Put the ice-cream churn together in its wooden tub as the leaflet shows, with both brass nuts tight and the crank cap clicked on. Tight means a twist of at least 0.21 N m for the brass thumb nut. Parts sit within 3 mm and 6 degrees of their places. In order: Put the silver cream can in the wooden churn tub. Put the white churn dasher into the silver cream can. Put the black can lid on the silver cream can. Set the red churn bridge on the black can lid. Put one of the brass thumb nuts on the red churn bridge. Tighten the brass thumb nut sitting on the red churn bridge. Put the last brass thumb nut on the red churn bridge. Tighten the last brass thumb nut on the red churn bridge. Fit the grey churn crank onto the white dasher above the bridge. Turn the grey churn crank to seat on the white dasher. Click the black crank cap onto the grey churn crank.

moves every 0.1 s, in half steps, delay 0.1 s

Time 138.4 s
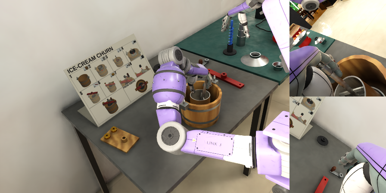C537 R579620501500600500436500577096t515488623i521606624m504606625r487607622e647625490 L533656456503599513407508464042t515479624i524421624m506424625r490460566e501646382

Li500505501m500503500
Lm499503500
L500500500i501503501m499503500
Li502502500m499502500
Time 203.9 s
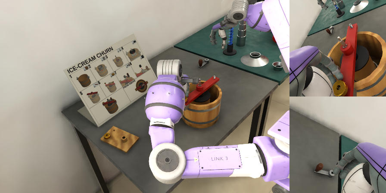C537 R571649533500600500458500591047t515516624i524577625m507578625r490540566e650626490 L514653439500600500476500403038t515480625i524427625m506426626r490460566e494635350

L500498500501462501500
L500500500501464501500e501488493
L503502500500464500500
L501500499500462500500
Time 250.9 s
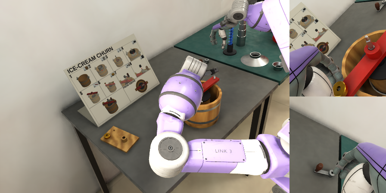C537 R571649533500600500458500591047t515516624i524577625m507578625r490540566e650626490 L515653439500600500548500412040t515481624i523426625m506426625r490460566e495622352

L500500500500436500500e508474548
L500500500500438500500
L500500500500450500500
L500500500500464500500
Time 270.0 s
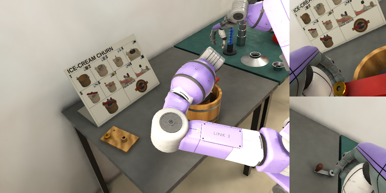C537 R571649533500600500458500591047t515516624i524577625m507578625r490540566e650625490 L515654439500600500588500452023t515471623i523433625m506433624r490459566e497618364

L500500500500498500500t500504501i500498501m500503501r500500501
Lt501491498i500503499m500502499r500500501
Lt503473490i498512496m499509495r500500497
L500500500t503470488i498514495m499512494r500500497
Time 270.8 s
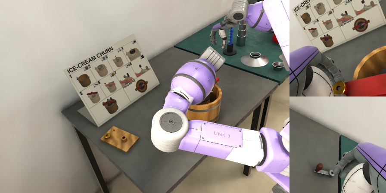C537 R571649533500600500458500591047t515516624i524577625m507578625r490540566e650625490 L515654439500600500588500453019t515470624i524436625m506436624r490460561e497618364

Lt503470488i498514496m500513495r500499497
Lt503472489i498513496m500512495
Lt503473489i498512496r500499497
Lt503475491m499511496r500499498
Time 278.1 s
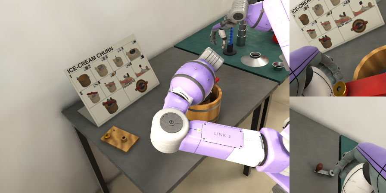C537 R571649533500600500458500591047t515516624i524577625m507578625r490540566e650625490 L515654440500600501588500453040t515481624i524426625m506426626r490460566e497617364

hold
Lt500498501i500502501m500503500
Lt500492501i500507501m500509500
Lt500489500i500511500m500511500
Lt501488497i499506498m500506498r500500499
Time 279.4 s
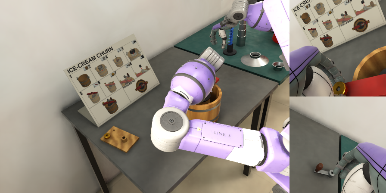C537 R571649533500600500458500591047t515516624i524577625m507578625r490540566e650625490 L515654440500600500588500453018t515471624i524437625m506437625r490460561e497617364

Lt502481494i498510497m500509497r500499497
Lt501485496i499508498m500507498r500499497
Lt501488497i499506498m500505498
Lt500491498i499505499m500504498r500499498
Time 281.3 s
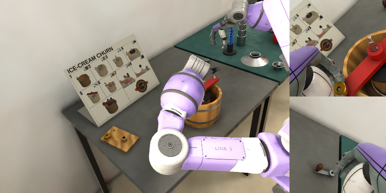C537 R571649533500600500458500591047t515516624i524577625m507578625r490540566e650625490 L515654440500600500535500406020t515472624i525437626m506437625r490457556e495624348

L500500500500546500500
L500500500500548500500t500487497i498507498m500506498
L500500500500548500500m500507498e498508493
L500500500500548500500t500486496
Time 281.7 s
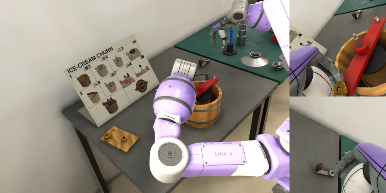C537 R571649533500600500458500591047t515516624i524577625m507578625r490540566e650625490 L515654440500600500501500400020t515472624i524436626m506437625r490457556e495626346

L500500500500548500500
L500500500500548500500t500487497
L500500500500548500500t500488497i499507498m500506497
L499500501500548500500t500489497
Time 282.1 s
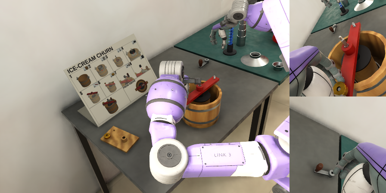C537 R571649533500600500458500591047t515516624i524577625m507578625r490540566e650625490 L515654440500600500466500406020t515472624i524436626m506437626r490457556e494629349

L500500500499548501500t500489497i499506498e500502527
L500500500499548501500t500490497m500505498
L500500500500548500500t499489497
L499500501500548500500t500488497i499507498m500506498
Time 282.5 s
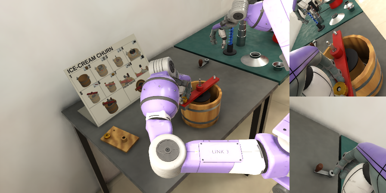C537 R571649533500600500458500591047t515516624i524577625m507578625r490540566e650625490 L515654440500600500436500424020t515472624i524436625m506437625r490457556e494630355

L499500501500546500500t500485496i499508498m499507497
L499500501500538500500t500484496
L500500500500528500500
L500500500499514501500t499485496
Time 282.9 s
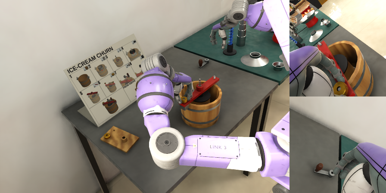C537 R571649533500600500458500591047t515516624i524577625m507578625r490540566e650625490 L515654440500600501414501448019t516471624i524436626m506437625r490457556e495631362

Lt499487496
hold
L500500500500500500500t499488497i499507498m501506498
Lt499491498i499505499m500504499
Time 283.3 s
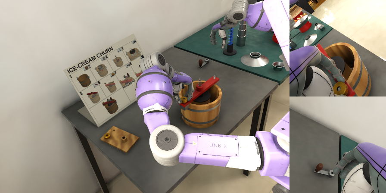C537 R571649533500600500458500591047t515516624i524577625m507578625r490540566e650625490 L515654440500600500414500450020t515472624i524436626m505437625r490457556e495631362

Lt500497500i500502500m500501500
Lt501500500i500499500m499500500
Lt500501500i500498500m500499500
Lt500501500i500498500m500498500
Lt500502500i500498500m500497500
Lt500505499i500493499m500494499r500501502
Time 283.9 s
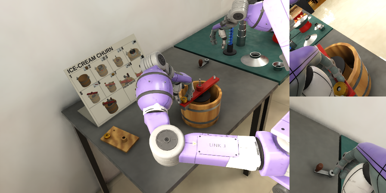C537 R571649533500600500458500591047t515516624i524577625m507578625r490540566e650625490 L515654440500600500413500450024t516474625i524434626m506435626r490457556e495631362

Lt500507499i499489499m500492499r500501505
Li499492500m501493500r500501505
Lt499503500i500497500r500501506
Li500501500r500501505
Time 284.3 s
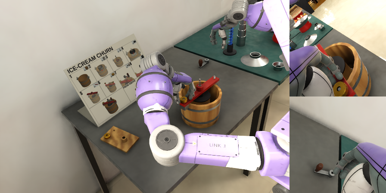C537 R571649533500600500458500591047t515516624i524577625m507578625r490540566e650625490 L515654440500600500413500450039t516480624i524424625m506427625r490458560e495631362

Lr500501504
Lr500501503
hold
Lr500500501
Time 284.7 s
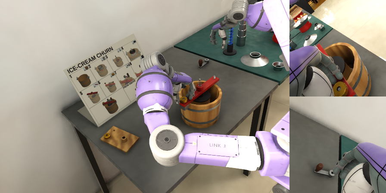C537 R571649533500600500458500591047t515516624i524577625m507578625r490540566e650625490 L515654440500600500413500450040t515481624i524426625m506426625r490460566e495631362

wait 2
L500500500500488500500e498494487
L500500500500472500500
L499500499500454500500
L499500499500444500500
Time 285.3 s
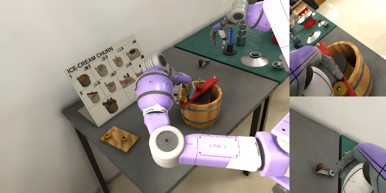C537 R571649533500600500458500591047t515516624i524577625m507578625r490540566e650625490 L515654440500600500421500439040t515481624i524426625m506426625r490460566e494630358

L500500500500436500500e499486450
L500500500500436500500
L500500500500438500500
L500500500501436499500
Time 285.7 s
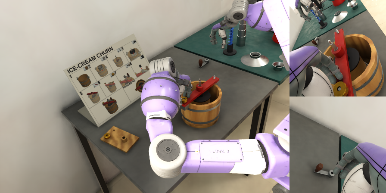C537 R571649533500600500458500591047t515516624i524577625m507578625r490540566e650625490 L515654440500600499457499410040t515481624i524426625m506426625r490460566e494627349

L500500500503436500500
L501500499500436500500
L501498499500436500500
L500500500500436500500e503480506
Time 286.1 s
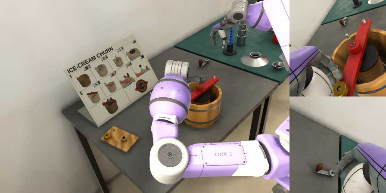C537 R571649533500600500458500591047t515516624i524577625m507578625r490540566e650625490 L515654440500600500503500400040t515481624i524426625m506426625r490460566e495625346

L500500500500436500500
L503500500500436500500
L501498501500436500500
L500500500500436500500
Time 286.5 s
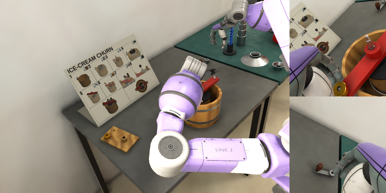C537 R571649533500600500458500591047t515516624i524577625m507578625r490540566e650625490 L515654439500600500548500412040t515481624i524426625m506426625r490460566e495621352

L500500500500436500500e508474548
L501500499500438500500
L501500499500450500500
L500500500500464500500
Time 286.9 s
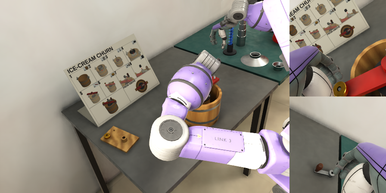C537 R571649533500600500458500591047t515516624i524577625m507578625r490540566e650625490 L515654439500600501584500445040t515481624i524426625m506426625r490460566e497617361

L500500500499480501500
hold
hold
hold
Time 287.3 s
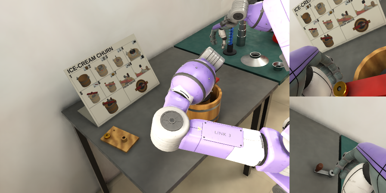C537 R571649533500600500458500591047t515516624i524577625m507578625r490540566e650625490 L515654439500600500588500453040t515481624i524426625m506426625r490460566e497616364

Lt500495500i500505500m500506500
Lt500489500i500511500m500511500
Lt500497500i500501500m500502500
Lt502483496i499508498m499507497r500500498
Lt500499500i500504500m500504500r499500500
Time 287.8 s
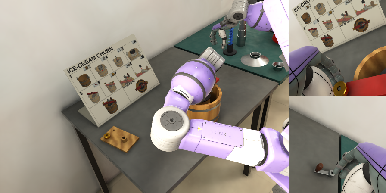C537 R571649533500600500458500591047t515516624i524577625m507578625r490540566e650625490 L515654439500600500588500453027t515474624i524432625m506432625r490460566e497616364

Lt500503501i500503501m500504501r500500501
L499500501t500496499i500501500m500500501r500500501
Lt502477493i499508497m500507496r500500498
Lt504464485i498516494m499514492r500500497
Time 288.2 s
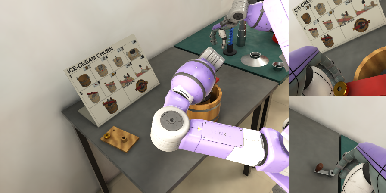C537 R571649533500600500458500591047t515516624i524577625m507578625r490540566e650625490 L515654439500600500588500453022t515473624i524434625m506436625r490460566e497616364

Lr500500497
L499500501t504467486i497517494m499516493r500500497
Lt504469487m500515494r500500497
Lt504471488i498515495m500513495r500500497
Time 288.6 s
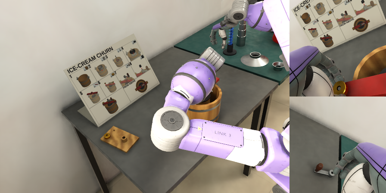C537 R571649533500600500458500591047t515516624i524577625m507578625r490540566e650625490 L515654439500600500588500453018t515470624i523436625m505437624r490460562e497616364

Lt503473490i498513496m500512496r500499497
Lt503476492i498511497m500510496r500499497
Lt503478493i498510497m500509496r500499497
Lt502481494i499509498m500508497
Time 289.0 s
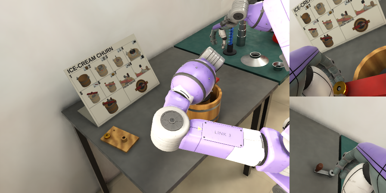C537 R571649533500600500458500591047t515516624i524577625m507578625r490540566e650625490 L515654439500600500588500453019t515471624i523436625m506437625r490459558e497616364

Lt502482494m500507497r500499498
Lt502484495i499507498m500506498
Lr500498499
Lt502485496
L500502500500504500500
L500502500500514500500t502483495m500506497
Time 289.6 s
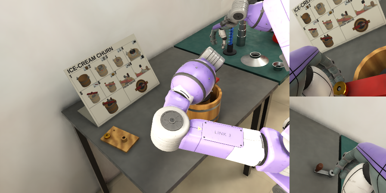C537 R571649533500600500458500591047t515516624i524577625m507578625r490540566e650625490 L515654439499600500588500453020t515471624i524436625m506437625r490457556e497616363

L500502500499528499500
L499502501499540499500
L499500501501546499500t501481494i498509497m500507497e494512459
L500500500501548499500t501479493i498510497m500508497
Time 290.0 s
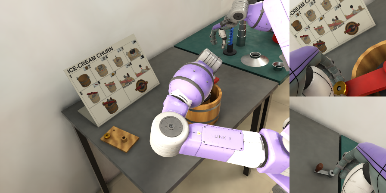C537 R571649533500600500458500591047t515516624i524577625m507578625r490540566e650625490 L515654439500600499575500434019t515471624i524435625m506437624r490456556e496618357

L500502500500546500500t501478493
L499502501500546500500i499511497m500509497
L499502501500548500500
L499502501501548499500
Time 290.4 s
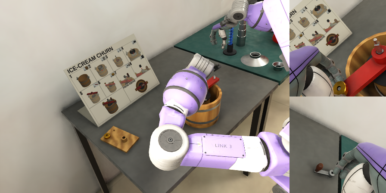C537 R571649533500600500458500591047t515516624i524577625m507578625r490540566e650625490 L515654439500600500548500412019t515471624i524436625m506437625r490456556e495622350

L499502501501548499500e500510476
L499502501500548500500t501480493i498509497m500507497
L499502501500546500500
L499502501500548500500t501482494
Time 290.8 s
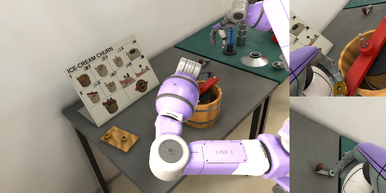C537 R571649533500600500458500591047t515516624i524577625m507578625r490540566e650625490 L514654440500600500510500401019t515471624i523436625m506438625r490456556e495624346

L500502500500548500500
L500502500500548500500t501480493
L500500500500548500500
L500500500500548500500
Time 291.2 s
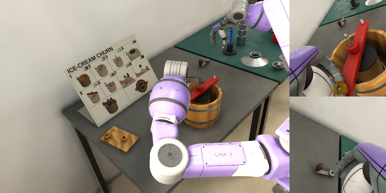C537 R571649533500600500458500591047t515516624i524577625m507578625r490540566e650625490 L514654440500600500479500402019t515471624i523435625m506437625r490456556e494627347

L500500500500548500500e499500518
L501502501500548500500t501479493i499511497m500509497
L501500501500548500500
L501500501500548500500
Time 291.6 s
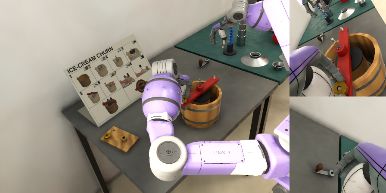C537 R571649533500600500458500591047t515516624i524577625m507578625r490540566e650625490 L514654440500600501446500416019t515470624i524435625m506437625r490456556e494628352

L501502501499548501500
L501502501499548501500t501480494i498510497m500508497
L500502500500542500500
L500502500499534499500t501481494i498509497m500507497
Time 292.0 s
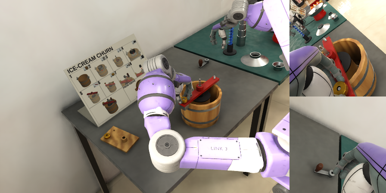C537 R571649533500600500458500591047t515516624i524577625m507578625r490540566e650625490 L515654440500600501420500439019t515471624i524436625m506437625r490456556e495630359

L500502500497520500500
L500502500499508501500t501482494
hold
Lt501481494
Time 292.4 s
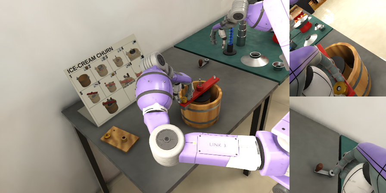C537 R571649533500600500458500591047t515516624i524577625m507578625r490540566e650625490 L515654440500600500413500450019t515470624i523435625m506437625r490456556e495630362

Lt501480494i499510497m500508497
Lt500490498i499505499m500504499
Lt500501500i499500500m500501500
Li500499500m500499500
Lt500501500i500498500m500498500
Lt500501500i500498500m500497500
Lt500502500i500497500m500497500
Lt500508500i500491500m500492500r500502504
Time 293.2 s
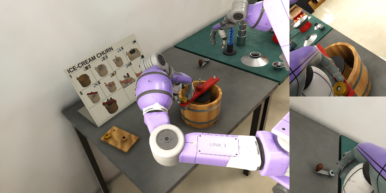C537 R571649533500600500458500591047t515516624i524577625m507578625r490540566e650625490 L515654440500600500413500450024t514473624i523433625m505434625r490456556e495630362

Li501489500r500503506
Li501490500m501494500r500503507
Li501493500m501496500r500501506
Lr500500504
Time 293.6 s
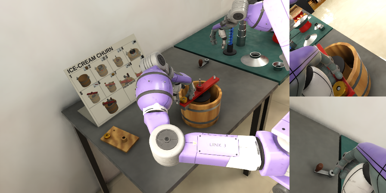C537 R571649533500600500458500591047t515516624i524577625m507578625r490540566e650625490 L514654440500600500413500450041t514481624i524422625m506427625r490460563e495630362

hold
Li500500501r500500501
Li500501501m500499501r500500501
Li500502501
Li500503500m500501500
Li500503500
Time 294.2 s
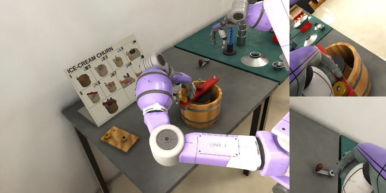C537 R571649533500600500458500591047t515516624i524577625m507578625r490540566e650625490 L515654440500600500413500450042t514481624i524422626m506425625r490460566e495630362

L500502500500494500500i500504499
L500500500500482500500
L497500500500464500500i499503499e497492465
L500500500500448500500i499502500
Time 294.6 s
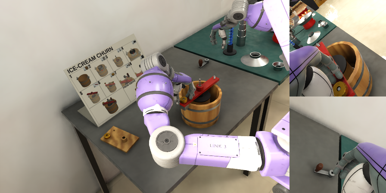C537 R571649533500600500458500591047t515516624i524577625m507578625r490540566e650625490 L514654440500600500421500439041t514481624i524425625m506426625r490460566e495629359

L501500499500438500500
L501500499500436500500
L500500500500438500500
L500500500500436500500i501500500
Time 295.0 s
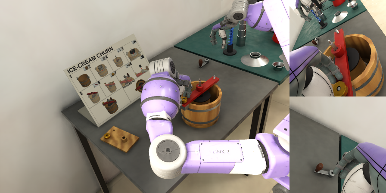C537 R571649533500600500458500591047t515516624i524577625m507578625r490540566e650625490 L515654440500600500457500410040t514481624i523426625m506426625r490460566e494628350

L500500500500436500500e502480474
L501500499500436500500
L501500499500436500500
L501500501500436500500i500499501
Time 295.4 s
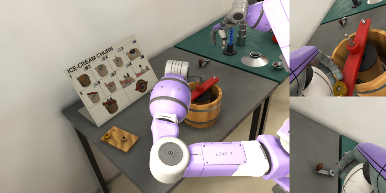C537 R571649533500600500458500591047t515516624i524577625m507578625r490540566e650625490 L515654439500600500503500400040t514481624i524426625m506426625r490460566e495624346

L501500501500436500500
L500500500500436500500
L501500499500436500500
L501500499500436500500e506472538
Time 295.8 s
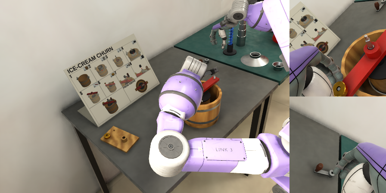C537 R571649533500600500458500591047t515516624i524577625m507578625r490540566e650625490 L515654439500600500553500415040t514481624i524426626m506426625r490460566e495621350

L500500500500436500500
L500500500500436500500
L500502500500442500500
L501500501499454501500
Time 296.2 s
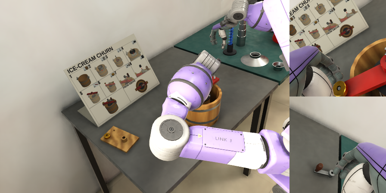C537 R571649533500600500458500591047t515516624i524577625m507578625r490540566e650625490 L515654439500600500584500445040t514481624i524426626m506426625r490460566e497616360

L501498501499472501500
L500500500500488500500
hold
hold
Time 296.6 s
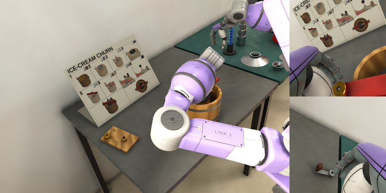C537 R571649533500600500458500591047t515516624i524577625m507578625r490540566e650625490 L515654439500600500588500453040t514481624i524426626m506426625r490460566e497615363

hold
Lt501494500i499508499m500505500
Lt501489500m500511500
Lt500489500m500511500
Lt500496500i500505500m500502500
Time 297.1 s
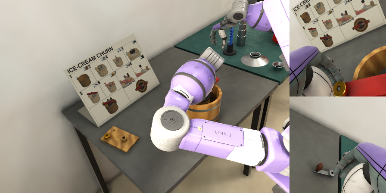C537 R571649533500600500458500591047t515516624i524577625m507578625r490540566e650625490 L515654439500600500588500453025t515473625i523433625m507432626r490460566e497615363

Lt500502500m500499499
Lt500499499i500499500m500503498
Lt501485496i499504498m499510497r500500499
Lt502474491i499511496m499515495r500500497
Lt503469489i498514496m499518494
